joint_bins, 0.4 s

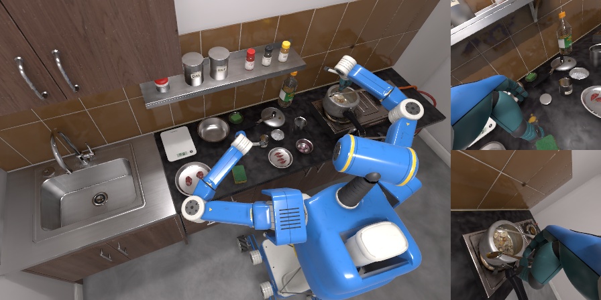R joints 91 67 -73 80 -115 108 -95, 635 -382 1160, -14 -7 -99, 44 -90 0, 0, tips 18 35 107, 19 53 108, 6 44 67. L joints 30 68 -19 131 60 -78 61, 504 198 1035, 0 -26 -97, -100 0 0, 73, tips 15 -3 124, 21 -90 126, 4 -91 125. Torso joints 624. Base. Camera -156 522 2105, 52 -17 -84, -28 -96 3

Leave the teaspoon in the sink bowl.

145 124 116 169 159 115 168 1 128 129 127 128 127 128 128 128 125 81 136 162 132 132 163 136 193 128 128 128 128 128 128 128 128 128 128 128 128 128
